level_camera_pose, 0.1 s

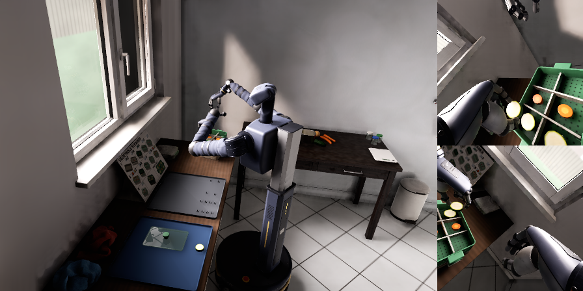R 15 830 2260, 0 100 0, -99 0 -16, 14, tips 15 32 125, 21 61 125, 4 61 126, -12 62 122, -28 63 109. L -50 931 2028, -6 100 6, 59 9 -80, 21, tips 15 -22 124, 15 -72 125, 6 -45 63, -10 -43 56, -22 -42 51. Base. Camera 1119, 2 45 89, 100 -5 0
R504707815500600500401500484014t500500500i500500500m500500500r500500500l500500500 L487733757494600506559509420021t500500500i500500500m500500500r500500500l500500500 B500500500

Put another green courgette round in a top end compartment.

R504707815500600500401500484013 L494733769495599509551510415005t501487497i501512498r500501500
